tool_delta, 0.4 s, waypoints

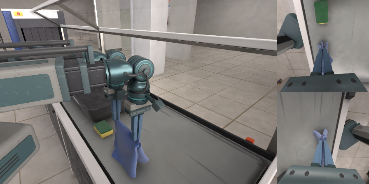R -11 363 421, -6 100 -4, -79 -7 -61, 5. L -94 363 531, -5 100 -4, 80 6 60, 4. Camera 529, 0 42 91, 100 1 0

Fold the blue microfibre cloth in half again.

R500500500500500500501 L501500500500500500501
